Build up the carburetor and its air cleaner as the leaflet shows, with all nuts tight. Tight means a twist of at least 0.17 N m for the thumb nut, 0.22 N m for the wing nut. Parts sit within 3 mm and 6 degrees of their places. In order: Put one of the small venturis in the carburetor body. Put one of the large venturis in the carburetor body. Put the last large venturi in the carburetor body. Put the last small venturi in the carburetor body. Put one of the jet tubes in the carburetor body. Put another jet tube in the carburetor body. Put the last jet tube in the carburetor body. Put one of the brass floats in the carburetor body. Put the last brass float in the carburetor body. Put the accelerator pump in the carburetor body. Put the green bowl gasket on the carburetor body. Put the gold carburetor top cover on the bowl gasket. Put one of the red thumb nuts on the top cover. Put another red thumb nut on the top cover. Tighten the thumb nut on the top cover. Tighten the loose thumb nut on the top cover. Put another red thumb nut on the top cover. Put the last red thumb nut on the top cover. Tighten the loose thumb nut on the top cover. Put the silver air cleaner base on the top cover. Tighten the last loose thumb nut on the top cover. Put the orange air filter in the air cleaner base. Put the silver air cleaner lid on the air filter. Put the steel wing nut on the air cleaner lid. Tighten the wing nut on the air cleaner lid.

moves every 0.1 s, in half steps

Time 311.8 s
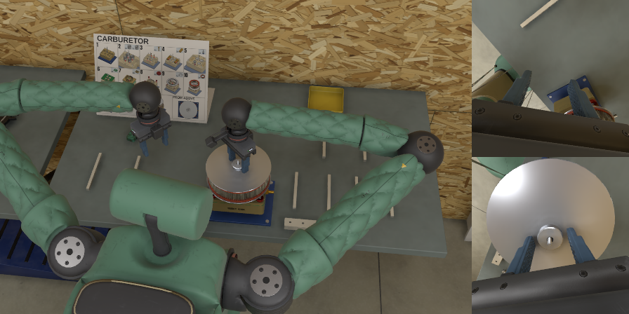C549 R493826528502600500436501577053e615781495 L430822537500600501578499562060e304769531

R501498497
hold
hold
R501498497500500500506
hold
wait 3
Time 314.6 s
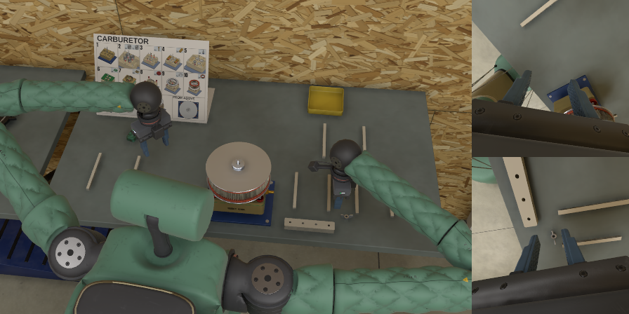C549 R569850510502600500502500600036e647805410 L431822537500600501578500562060e304769531

R564560491
R543550495
R520538501
R507528503
R498512504
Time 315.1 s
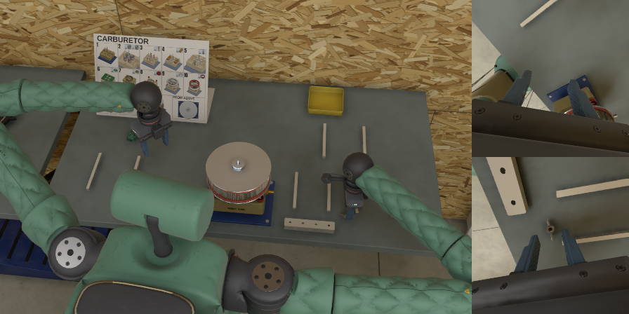C549 R580863509502600500502500600036e647808401 L430822537500600501578500562060e304769531

hold
hold
hold
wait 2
R496496501
hold
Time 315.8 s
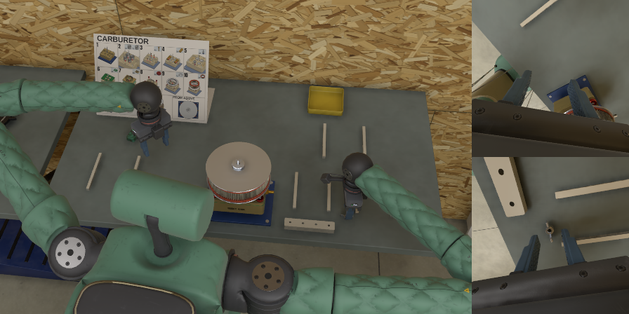C549 R579863510502600500502500600036e647808402 L431822537500600501578500562060e304769531

hold
hold
R498498497
R496504498
R496508498
R497508499
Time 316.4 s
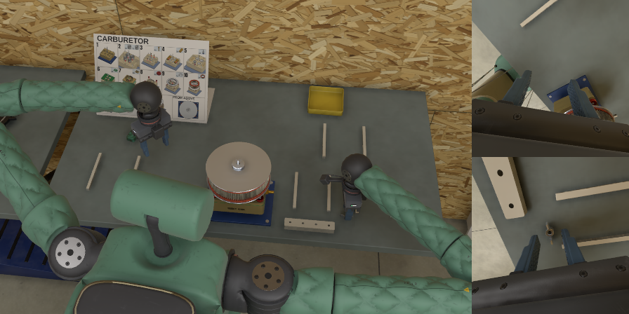C549 R579864510502600500502500600036e647808402 L430822537500600501578500562060e304769531

R497508499
R496508498
R496510498
R496508498
R498508497
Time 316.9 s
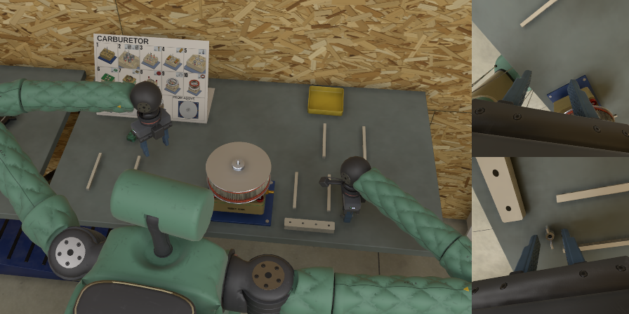C549 R578868510502600500502500600036e647809402 L431822537500600501578500562060e304769531

R498508497
R499510498
R497506499
hold
hold
R499496498502500499464
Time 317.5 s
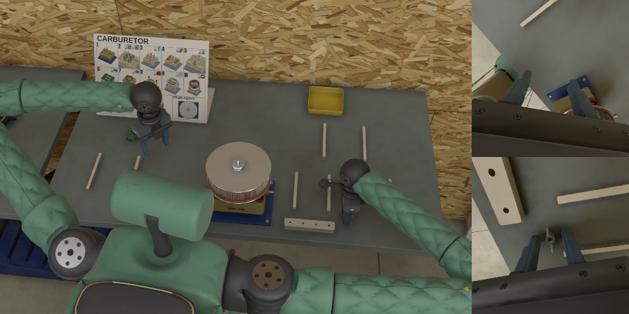C549 R578870510502600500502500600036e647809402 L431822537500600501578500562060e304769531

hold
hold
hold
hold
hold
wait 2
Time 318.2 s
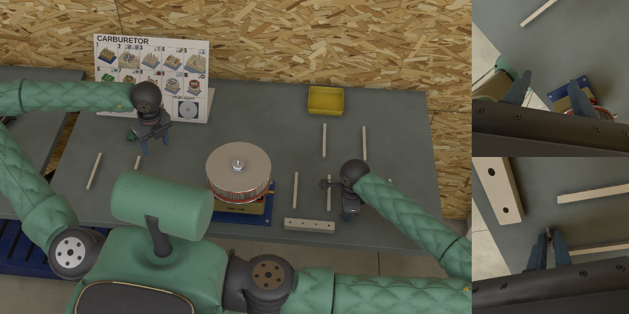C549 R578870510503600500502500600013e647809402 L431822537500600501578500562060e304769531

R496482498500492500500
R493464500500482500500
R482444502500464500500
R469434504500446500500
R452432508499434498500e499482556
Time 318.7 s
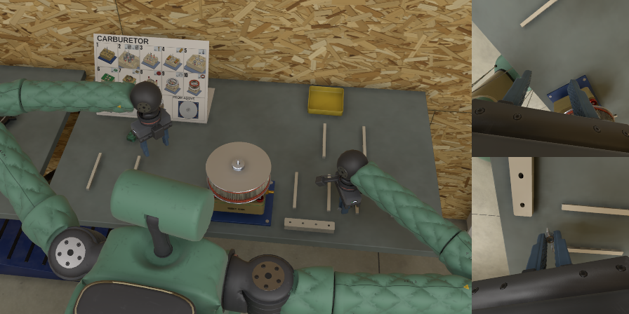C549 R573859510502600501472499596013e647808405 L430822537500600501578500562060e304769531

R438436512499430498500e500476572
R429438516500428500500e497474584
R423442518498426501500
R423442518500426500500
R421440519500426500500
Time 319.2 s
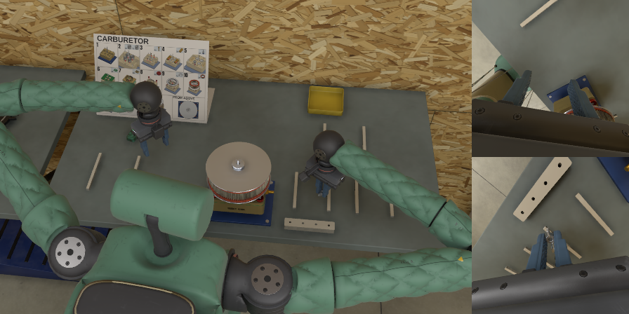C549 R554844515502600502419500558013e646801425 L431822537500600501578500562060e305769531

R421438515500426500500
R421436512500426500500e478466597
R426438511500428500500e477460588
R428436512498428501500
R430434511498426501500
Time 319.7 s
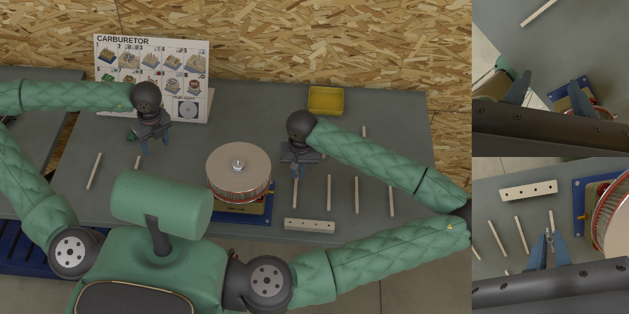C549 R534828518500600502400500495013e641792448 L430822537500600501578500562060e305769531

R432434510500428500500
R428432508500426500500
R430434506500428500500e459466583
R432436510500428500500e457466580
R428438512500426500500e452468583
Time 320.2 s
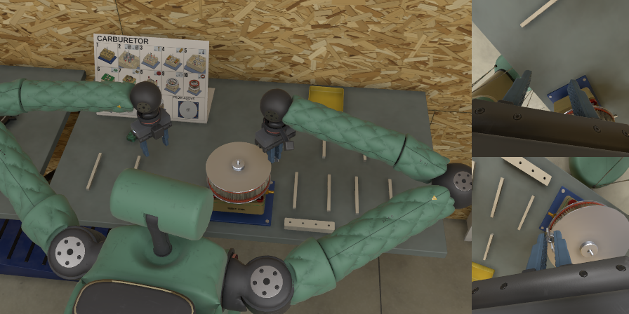C549 R516811519499600502425500434013e632783469 L430822537500600501578500562060e305769531

R424444513500426500500
R420450513500426500500
R416466515501426502500
R414488515501426502500e435502590
R428520512500434500500e446522577
